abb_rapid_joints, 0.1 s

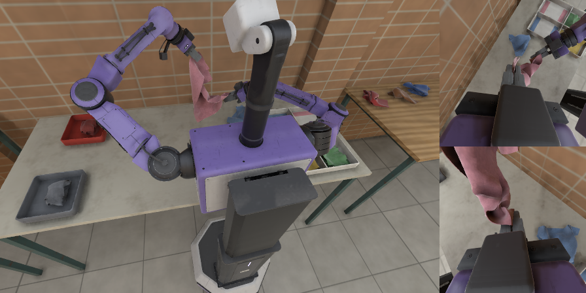R joints 61 56 124 130 -93 -66 33, 483 -51 1069, 48 64 -60, 82 -57 4, 6. L joints 123 44 88 92 -33 -84 3, 533 76 1262, 29 -57 -77, -94 -33 -11, 6. Torso joints 754. Base. Camera -306 190 1667, 63 -17 -76, -23 -97 3
T_ROB_R: MoveAbsJ [61.2,55.8,124.2,130.1,-93.2,-65.6,32.7], vmax, fine, tool0;
T_ROB_R: g_MoveTo 6.4;
T_ROB_L: MoveAbsJ [123.4,43.7,88.2,92.0,-32.9,-83.5,3.4], vmax, fine, tool0;
T_ROB_L: g_MoveTo 5.9;
Set_torso [754.4];
Set_base [0.0,0.0,0.0];

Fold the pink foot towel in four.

T_ROB_R: MoveAbsJ [71.8,56.6,123.5,127.6,-76.8,-75.1,29.9], vmax, fine, tool0;
T_ROB_R: g_MoveTo 5.4;
T_ROB_L: MoveAbsJ [120.6,46.2,89.2,93.5,-31.3,-82.7,-1.5], vmax, fine, tool0;
T_ROB_L: g_MoveTo 1.8;
Set_base [0.2,0.0,0.0];
